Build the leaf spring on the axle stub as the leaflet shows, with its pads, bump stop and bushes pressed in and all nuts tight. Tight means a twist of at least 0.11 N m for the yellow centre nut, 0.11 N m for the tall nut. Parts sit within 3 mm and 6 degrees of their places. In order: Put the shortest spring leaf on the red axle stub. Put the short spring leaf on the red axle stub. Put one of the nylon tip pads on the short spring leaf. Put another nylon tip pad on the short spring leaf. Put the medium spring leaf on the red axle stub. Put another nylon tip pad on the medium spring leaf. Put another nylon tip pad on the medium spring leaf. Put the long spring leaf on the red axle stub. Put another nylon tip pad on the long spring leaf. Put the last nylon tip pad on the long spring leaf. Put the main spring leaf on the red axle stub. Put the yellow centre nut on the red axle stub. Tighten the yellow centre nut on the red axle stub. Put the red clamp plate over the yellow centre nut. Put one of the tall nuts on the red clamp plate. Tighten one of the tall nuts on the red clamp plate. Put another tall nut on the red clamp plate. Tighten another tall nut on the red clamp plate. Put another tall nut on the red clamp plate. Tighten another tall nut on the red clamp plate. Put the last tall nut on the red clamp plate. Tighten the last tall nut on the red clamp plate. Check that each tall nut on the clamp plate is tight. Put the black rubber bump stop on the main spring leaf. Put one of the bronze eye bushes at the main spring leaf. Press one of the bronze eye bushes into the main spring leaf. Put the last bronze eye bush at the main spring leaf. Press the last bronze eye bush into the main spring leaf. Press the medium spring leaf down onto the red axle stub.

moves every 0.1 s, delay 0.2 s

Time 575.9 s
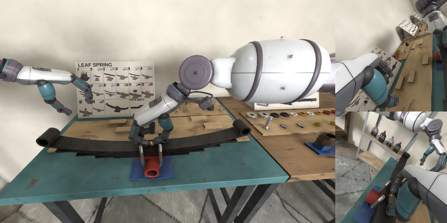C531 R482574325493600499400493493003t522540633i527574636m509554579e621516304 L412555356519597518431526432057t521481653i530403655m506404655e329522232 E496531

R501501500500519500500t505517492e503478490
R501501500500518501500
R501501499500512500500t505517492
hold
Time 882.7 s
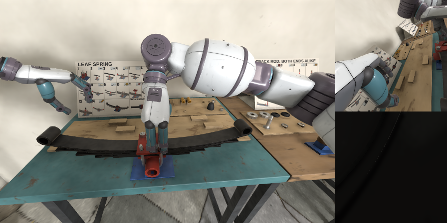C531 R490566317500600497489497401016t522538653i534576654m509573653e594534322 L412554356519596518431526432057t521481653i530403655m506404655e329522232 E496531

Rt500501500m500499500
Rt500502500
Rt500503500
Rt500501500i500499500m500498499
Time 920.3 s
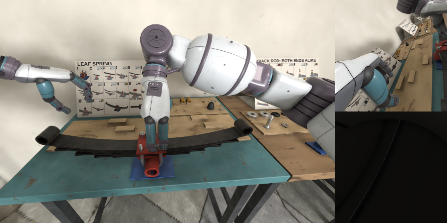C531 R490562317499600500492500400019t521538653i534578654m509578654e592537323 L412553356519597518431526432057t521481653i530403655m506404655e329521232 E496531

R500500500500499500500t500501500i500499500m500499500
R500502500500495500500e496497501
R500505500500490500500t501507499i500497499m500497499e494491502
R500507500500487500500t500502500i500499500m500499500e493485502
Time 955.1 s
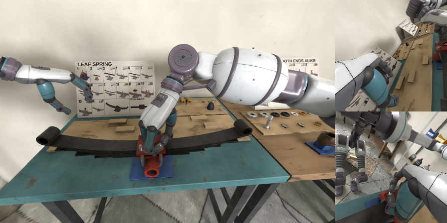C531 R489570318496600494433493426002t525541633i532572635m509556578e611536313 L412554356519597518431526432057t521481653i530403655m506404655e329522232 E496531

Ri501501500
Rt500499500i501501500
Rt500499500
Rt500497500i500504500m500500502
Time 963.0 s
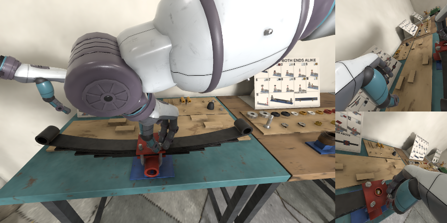C531 R491565317500600500566500575009t521541653i533574654m509567655e581483311 L412553356519597518431526432057t521481653i530403655m506404655e329521232 E496531

R500500501500522500500t502515496i499493498m500495498
R500501501500524500500t503518494i498492497m500494497
R500501501500524500500t504520493i498491496m499492496e483488498
R500501501500524500500t505523491i498490496m499490495e481477492
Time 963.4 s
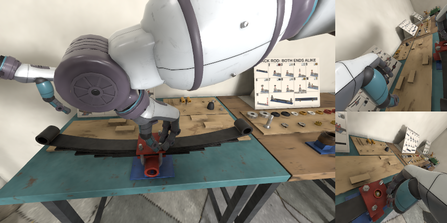C531 R491565317500600500581500558006t520543652i534572654m509566653e577483313 L412553356519597518431526432057t521481653i530403655m506404655e329521232 E496531

R500500502500519500500t505525490i498489496m499492496
Rt506523492
Rm500497499
Ri498488496m500496499
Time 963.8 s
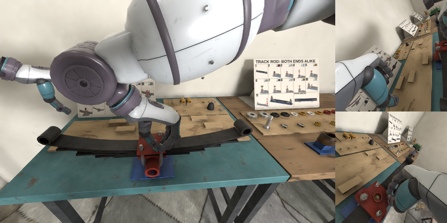C531 R490567317500600500595500532000t518549650i533570653m508558649e571478312 L412554356519596519431526432057t521481653i530403655m506404655e329521232 E496531

Rt507522491
Rt507524491i498488496m499495498
Ri498487496
hold
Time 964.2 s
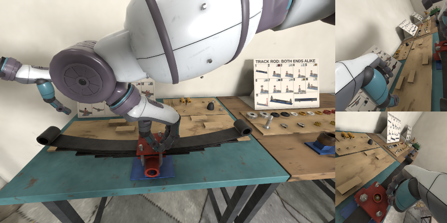C531 R490566317500600500595500532000t518548651i533569653m508556650e570478312 L412554356519596518431526432057t521481653i530403655m506404655e329522232 E496531

R502500502i498487495m500496498
Rt508525490
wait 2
R502501502500500500500
hold
Rt508525490
Rt505515495i498492497m500498499
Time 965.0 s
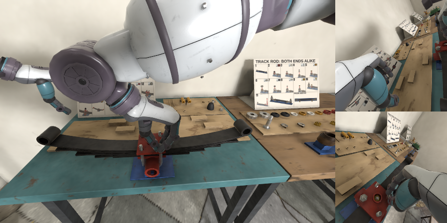C531 R490566317500600500595500531000t518548651i534568654m508555650e570478311 L412554356519596518431526432057t521481653i530403655m506404655e329522232 E496531

R502500503500500500500t501503500i500499500m500499500
Rt500499500i500501500m500501500
R501501502
Rt500500499i500501500m500503500
Ri500502500
Rt500497500i500505500m500506501
Rt502493500i500509500m501518503
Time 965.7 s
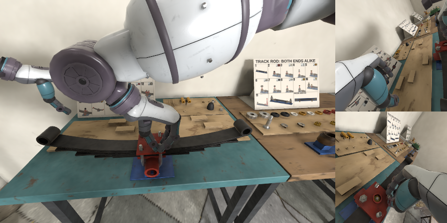C531 R490566317500600500595500531000t517545652i534570654m508555649e570478311 L412554356519596518431526432057t521481653i530403655m506404655e329522232 E496531

Rt503489501i500511500m501528504
Rt503489502i500509501m501528505
Rt502494501m501522503
Ri500501501m500505502
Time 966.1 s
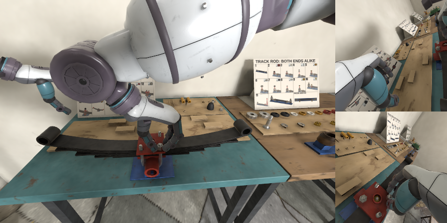C531 R491566317500600500595500531020t520537652i534580654m509576652e570478311 L412554356519596518431526432057t521481653i530403655m506404655e329521232 E496531

Rt501500500m500497501
R500500500
R500499501
R500498501
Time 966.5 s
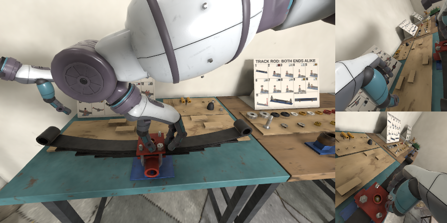C531 R491566317500600500595500531030t521533653i534583655m509585655e571478311 L412554356519596518431526432057t521481653i530403655m506404655e329521232 E496531

R500497501
R500497500
R500497499
hold
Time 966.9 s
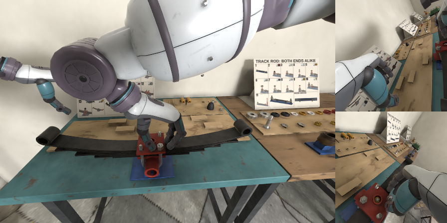C531 R491565317500600500595500531029t521533653i534582655m509583654e571478311 L412554356519597518431526432057t521481653i530403655m506404655e329521232 E496531

hold
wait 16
R500495500500499500500
R500490501500497500500
R502487504500495500500
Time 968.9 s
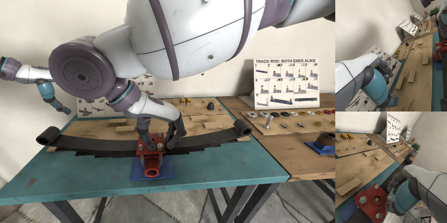C531 R491565317500600500595500531029t521533653i534582655m509583654e571477311 L412554356519597518431526432057t521481653i530403655m506404655e329521232 E496531

R505487508500494500500
R512488516500492500500e519497493
R518490524500490500500
R524491532500487500500
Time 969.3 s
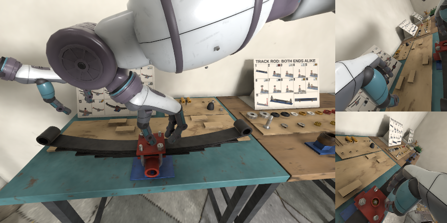C531 R492560319500600500593500537029t521533653i534582655m509583654e574476309 L412554356519596518431526432057t521481653i530403655m506404655e329521232 E496531

R527491537501486500500
R530494539501485500500e542510489
R532498538501485500500
R534503536501486500500
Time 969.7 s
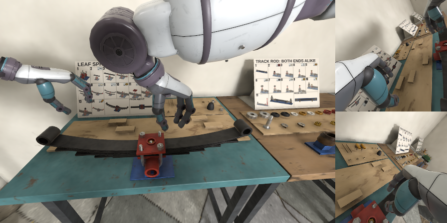C531 R501556331500600499585500553029t521533653i534582655m509583654e587478306 L412554356519596518431526432057t521481653i530403655m506404655e329521232 E496531

R534506535501487501500e542517488
R535510535501487501500
R535512536501486500500
R536513538501486500500e540536490
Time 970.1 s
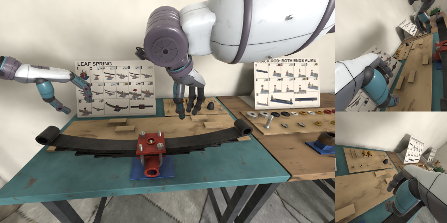C531 R514556347500600499572501569029t521533653i534582655m509583654e605484301 L412553356519596518431526432057t521481653i530403655m506404655e329521232 E496531

R537511539501487501500
R537511539501487501500e536538489
R536509539502486500500e532536489
R534511538501486500500
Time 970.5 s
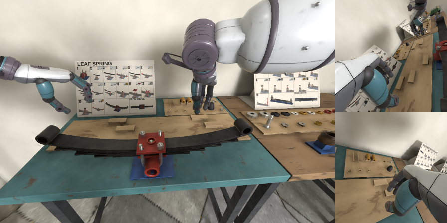C531 R529560362500600499557501582029t521533653i534582655m509583654e621496297 L412553356519597518431526432057t521481653i530403655m506404655e329521232 E496531

R533511538501487501500
R533509539501487501500
R534509539501487501500e517516488
R536510538501487501500
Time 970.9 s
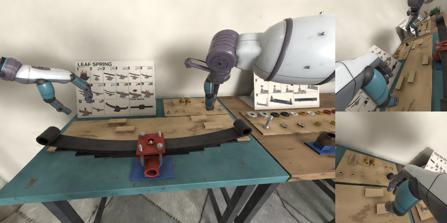C531 R544565378500600499540501592029t521533653i534582655m509583654e631509292 L412554356519596519431526432057t521481653i530403655m506404655e329522232 E496531

R537510537502486501500e513513490
R535512535502487501500
R531513532501488501500
R525516528501490500500
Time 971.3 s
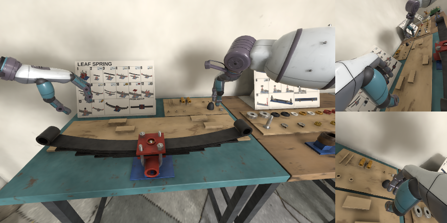C531 R559569394500600499521501598029t521533653i534582655m509583654e637515288 L412554356519596518431526432057t521481653i530403655m506404655e329521232 E496531

R520518523501492500500
R515519518501493501500
R511518513501494501500e501507500
R507517509501496500500
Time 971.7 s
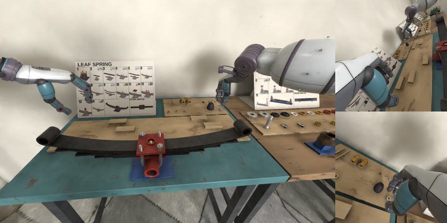C531 R570576406501600499506501600029t521533653i534582655m509583654e639520288 L412554356519597518431526432057t521481653i530403655m506404655e329522232 E496531

R503516505
R501512502
R501510500
hold
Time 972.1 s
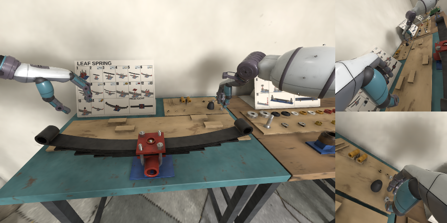C531 R573581410500600499499501600029t521533653i534582655m509583654e639522288 L412553356519597518431526432057t521481653i530403655m506404655e329521232 E496531

R500501500
hold
hold
R501503501t500501500i500499499m500499500
R501505502t500502500i500497499
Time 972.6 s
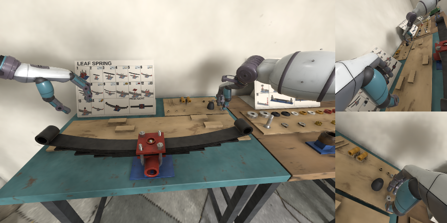C531 R574584410500600500500500600029t521533653i534582655m509583654e639523288 L412553356519597518431526432057t521481653i530403655m506404655e329521232 E496531

R501507502t501505499i500496499m500497499
R500506501t500499500i500501500m501500500
R500506500t500503500i500499500m500498500
R500505500t500498501i500502501m500500501
